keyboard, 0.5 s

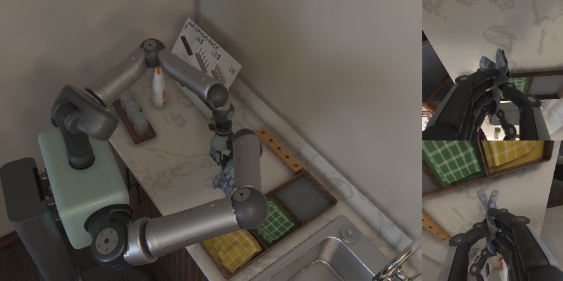R 177 1222 850, -9 98 19, -90 0 -43, 0, tips 0 -11 146, 23 1 146, 0 7 148, -23 -2 146. L 138 1224 924, 9 98 -20, 90 1 43, 1, tips 0 17 145, 23 0 145, 0 -2 147, -23 3 146. Base. Camera 2320, 6 76 64, 100 -8 0

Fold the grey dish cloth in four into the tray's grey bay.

R> a1 w2 x1 L> a1 w2 x1 B 5 -26 1.0
